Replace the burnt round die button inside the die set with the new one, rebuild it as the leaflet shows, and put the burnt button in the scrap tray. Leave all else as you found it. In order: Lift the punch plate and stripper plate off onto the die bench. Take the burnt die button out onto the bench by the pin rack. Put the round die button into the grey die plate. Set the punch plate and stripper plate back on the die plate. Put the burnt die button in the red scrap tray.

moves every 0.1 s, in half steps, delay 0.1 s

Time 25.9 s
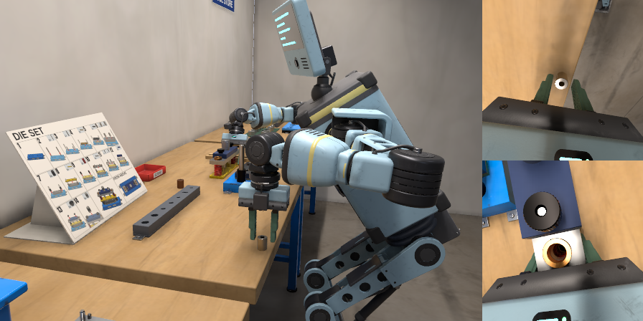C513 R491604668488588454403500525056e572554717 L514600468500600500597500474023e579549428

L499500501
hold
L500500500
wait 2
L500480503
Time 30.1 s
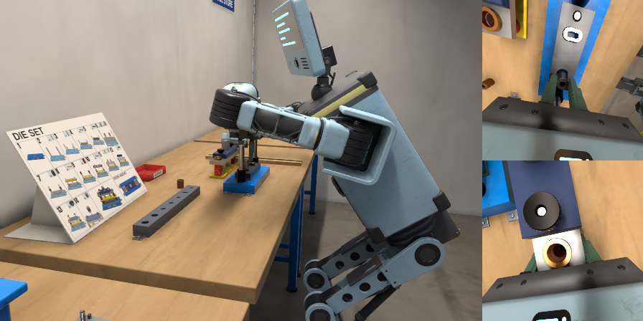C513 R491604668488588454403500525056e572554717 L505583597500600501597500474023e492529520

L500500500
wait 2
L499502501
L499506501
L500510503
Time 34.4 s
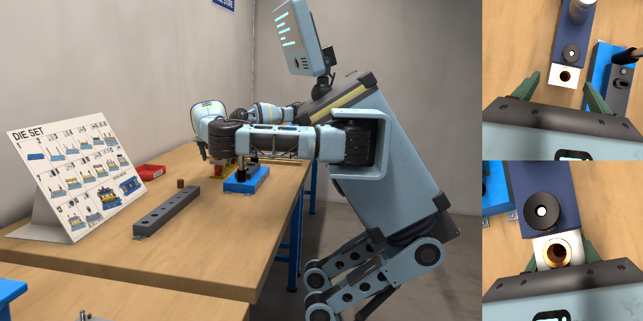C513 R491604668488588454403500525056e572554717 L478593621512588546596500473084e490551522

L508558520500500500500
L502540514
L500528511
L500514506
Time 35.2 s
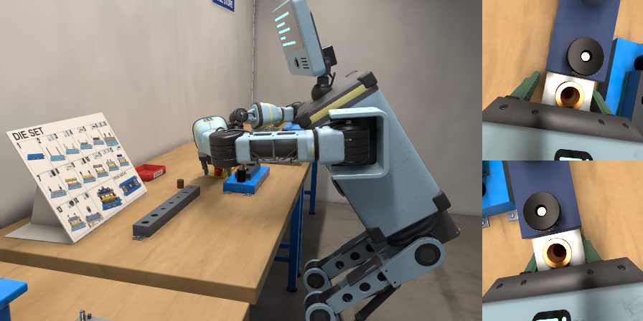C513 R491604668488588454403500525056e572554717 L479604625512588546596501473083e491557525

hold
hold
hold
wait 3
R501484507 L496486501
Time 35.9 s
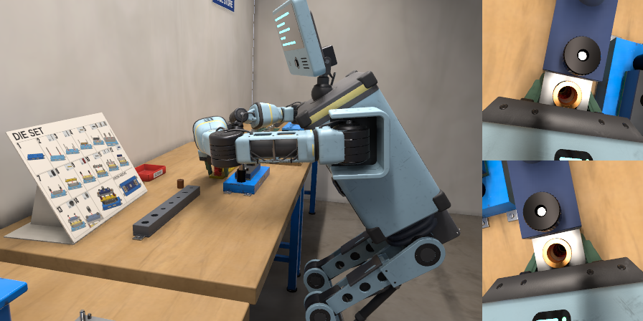C513 R491604668487588454403500526056e572554717 L480604625513588546596500473056e491557525

R501468510 L496470501
R503440509 L499442499
R504410502 L500410494
R504384499 L500368489
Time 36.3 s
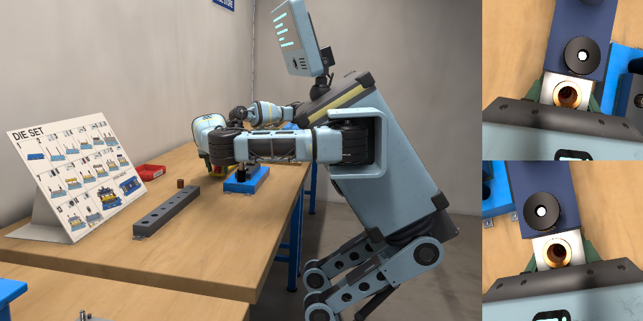C513 R491597668488588454404501526056e572553717 L480597626513588545596499473056e490553525

R503372503 L499354490
R500364508 L499352493
R503366506e479462495 L502362490
R510374488 L508372473
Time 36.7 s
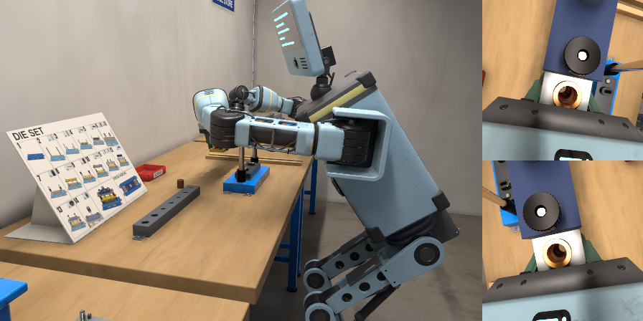C513 R491573668488587453403501526056e569547716 L480572625513589544597499474056e491540527

R524390467 L520386454
R540416441 L534414428
R554440420 L547442407
R557462406 L554464396e498490395
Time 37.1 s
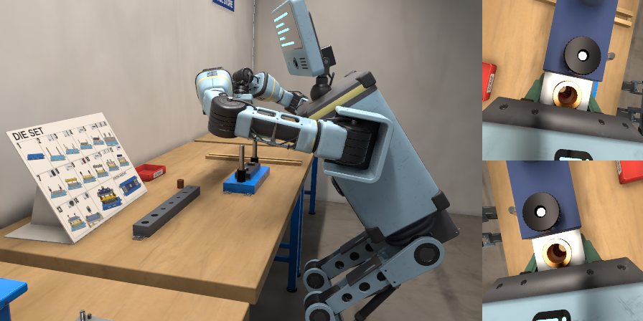C513 R499559655488588454404500526056e566543715 L487558613512588545596500473056e491534515

R556474404 L552472394e504494398
R550478410 L549472400e509496407
R546480420 L546470408e515492413
R535482438 L537472425e515492431
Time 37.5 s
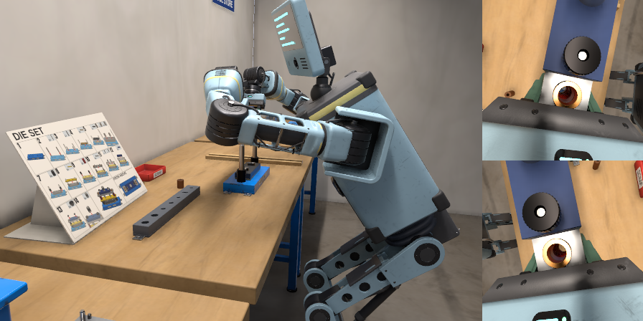C513 R508558637488588454404500526056e564541714 L496558594512588545596500474056e491535499

R526484457e485482492 L526476446e515490451
R516492479 L514484468
R510496496 L506488483
R506496503 L503488492
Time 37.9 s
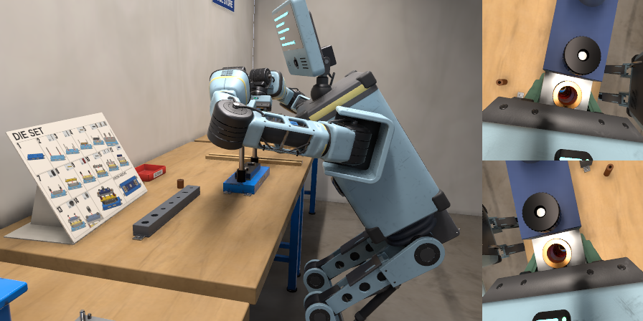C513 R513560628488588453404501526056e561539713 L501559585512589545597500474056e494534488

R503490506 L500482494
hold
hold
hold
R508486506 L503488494
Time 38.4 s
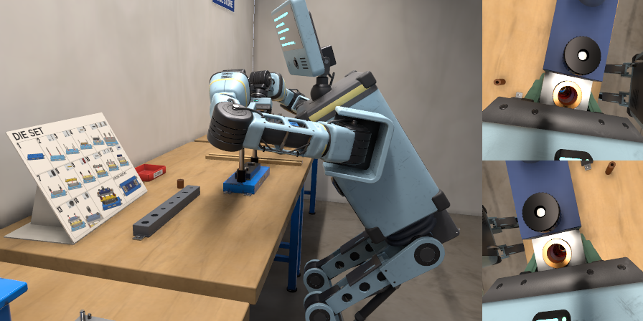C513 R513561628488587453404501526056e561540713 L501560585512589544597500474056e494536487

R511494506 L505498493
R510498505 L502502493501502501500
R506498503 L499498493
R504490504 L497490491
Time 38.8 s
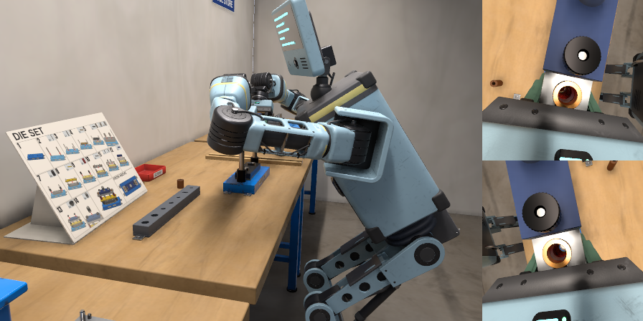C513 R514565628488588454404501527056e562541714 L502564585513588545596500473056e494539486

L499482493
hold
hold
R503478506
R503486506 L496484493
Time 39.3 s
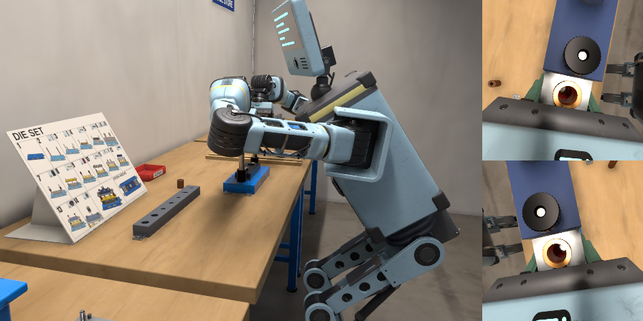C513 R514566628488588454404501527056e562541714 L502565585513588545596500473056e494539486

R504496504 L496496493
R504512504 L496510493
R503524506500498503500 L496522493
R504526507 L496524493501500501500
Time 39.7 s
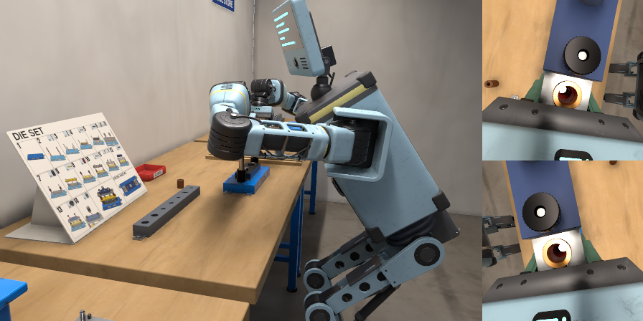C513 R514572628488588454404501528056e563544714 L502572585513588545596500473056e493542486

R504516507 L497516494
R504508507 L499510493
R504508504 L497510491
R504510504 L497510491e503504492
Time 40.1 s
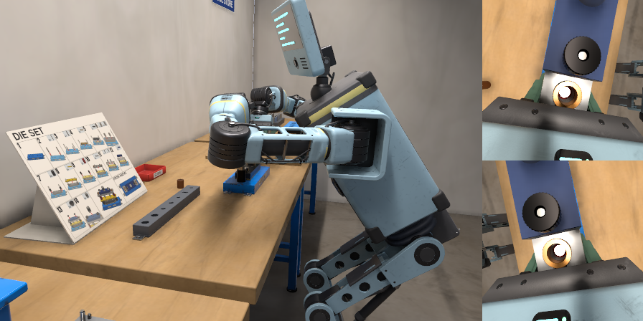C513 R514580628488588454404501527056e564547715 L502580585513588545596500473056e493547485

R503508506 L497506491e503502492
R503502506 L499502493e502504493
R503498506e510500505 L499500493e502506493
R504492504e511496503 L499494493e502498496
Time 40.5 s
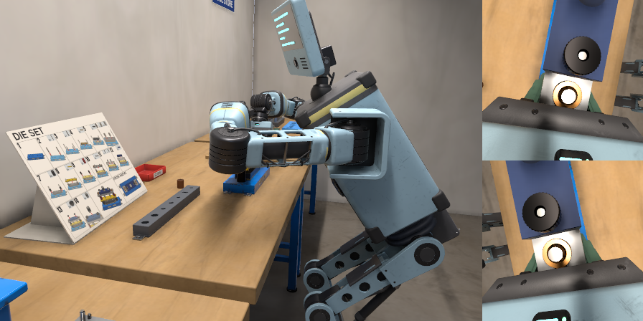C513 R514585628488588454404501527056e565549715 L502585585513588546596500473056e493550484

R504488504e510496502 L499488493e502494496
Re508498503 Le502494496
hold
hold
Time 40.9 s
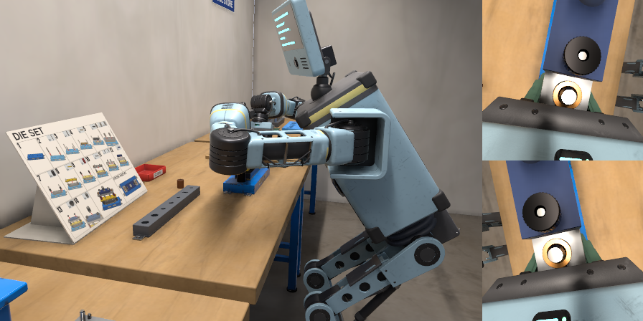C513 R514585628487588455404500527056e565549715 L502585585513588546596500473056e494550484

R503486503500500500500 L502488496
L502488496500500500500
hold
hold
R501498499500500500518 L501498499500500500518
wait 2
R500500500 L500500500
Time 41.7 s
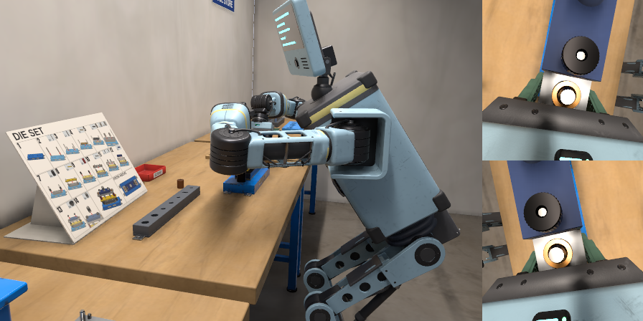C513 R514585628487588455404500527074e565549715 L503585585513588546596500473074e494550484

R501496504500500500510 L497500494500500500506
R504480513499500501500 L492496477
R506460524 L489486456
R510438534 L484476433
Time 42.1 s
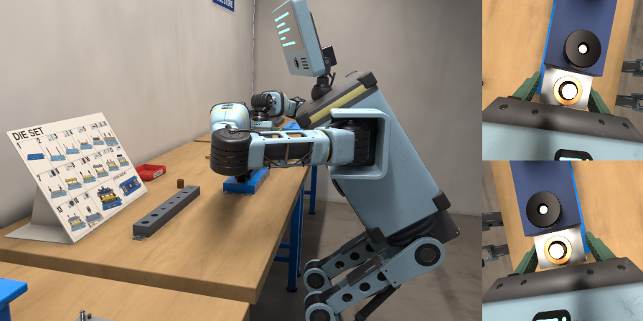C513 R515582630487588454404500527084e568548716 L501584582513588546596500473080e495550479

R511420541 L476472424500498500470
R511408547 L464480438500496500500
R509406548 L447492470501490501500
R511406547e514474501 L428504504503478500500e500498500
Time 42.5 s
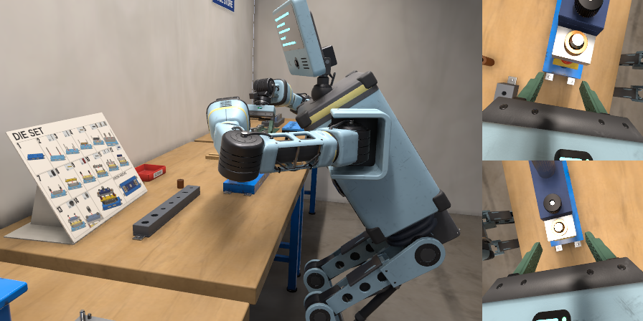C513 R517564639486588454404499527084e574543717 L495579568511588547597501475056e501550468

R513414543 L414510528506468500500e489502518
R509436533 L408514539508466500500e483506532
R505462520 L409520543508466500500
R503482509 L411520542507466502500
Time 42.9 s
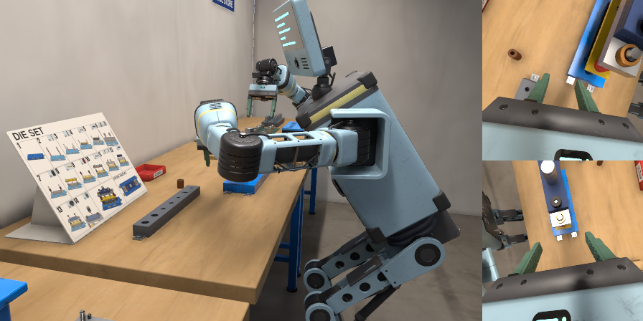C513 R519548648487588454404500527084e575539717 L476582574500585552600501498050e498551474

L414520539507464502500
R500500500 L422520537508464503500
L429522535507466502500
L431528531507470502500
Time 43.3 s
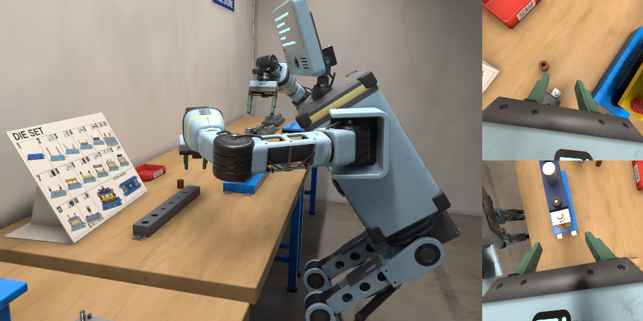C513 R520546648487588454404500527084e575539717 L460586581488583554598501521050e495553480

L438532527507474502500
L460536518506480500500e495512518
L480530511504486502500
L493514504
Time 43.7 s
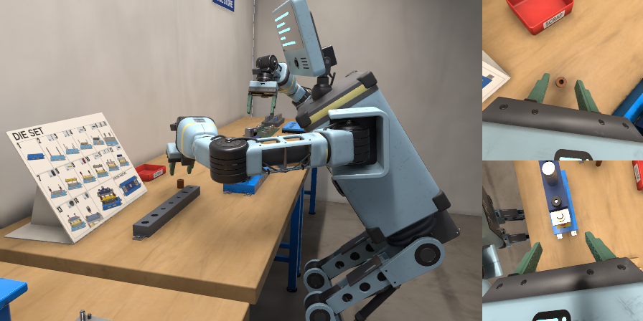C513 R519546648487588454404500527084e575539717 L447594586476580555592500540050e493557487

hold
hold
L501518504500500500494
L503534506
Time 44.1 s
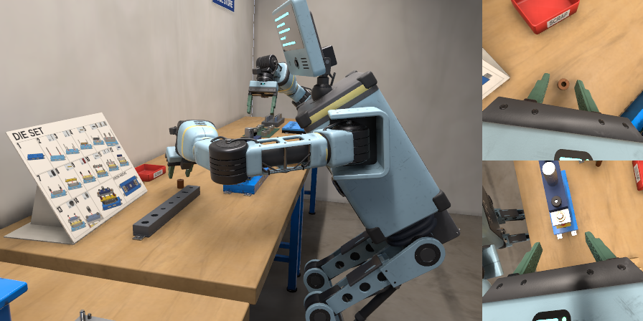C513 R520546648487588454404500527084e575539717 L447595587475580555591500542047e493558487

L504538504500498500500
L503530500
L501518499
hold
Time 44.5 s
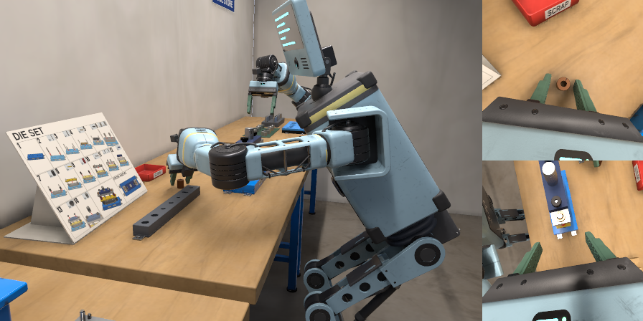C513 R520546648487588454404500527084e575539717 L447602587474580554591500543044e493561487

hold
L500500500500500500470
hold
hold
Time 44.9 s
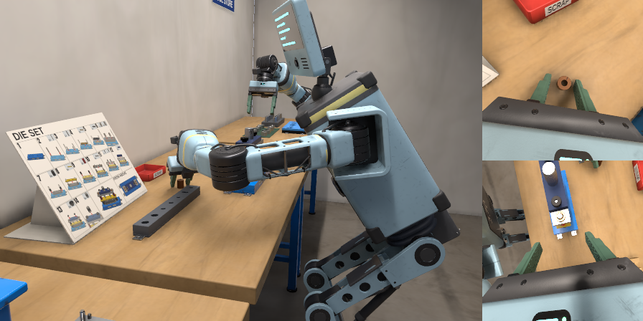C513 R520546648487588454404500527084e575539717 L447603587474580554591500542038e493561487

hold
hold
hold
L500488500
L500472500
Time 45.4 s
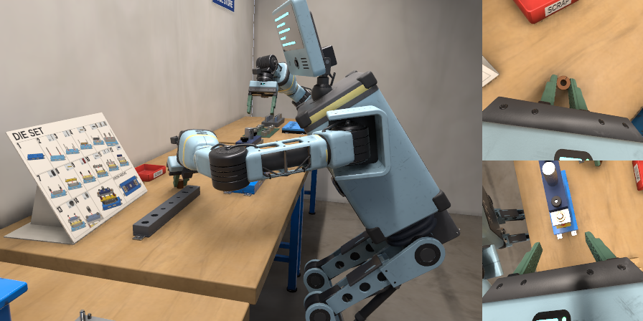C513 R520546648487588454404500527084e575539717 L447603587474580554591500543023e493561487

L501454501
L501446501
L501452501
L501468501
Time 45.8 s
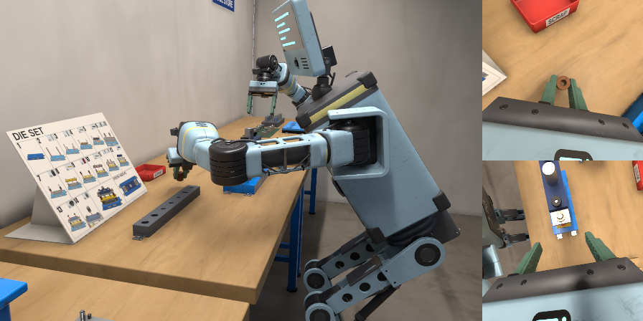C513 R520546648487588454404500527084e575539717 L447593587474580555590500543023e493556487

L500484500
hold
L500500500
hold
